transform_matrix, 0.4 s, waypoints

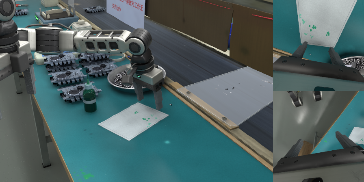R 396 74 947, 0 0 -100, 0 100 0, 110. L 589 442 786, 8 18 -98, -89 46 1, 73. Camera 882 -460 1297, -31 84 -45, 94 34 -3
right matrix: -1.000 0.001 0.000 0.396 0.001 1.000 0.000 0.074 0.000 0.000 -1.000 0.947; gripper: 0.110
left matrix: -0.453 -0.888 0.082 0.589 -0.869 0.460 0.182 0.442 -0.199 0.012 -0.980 0.786; gripper: 0.073

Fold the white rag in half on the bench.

left matrix: -0.848 -0.524 0.078 0.569 -0.516 0.850 0.104 0.395 -0.121 0.048 -0.992 0.814; gripper: 0.052
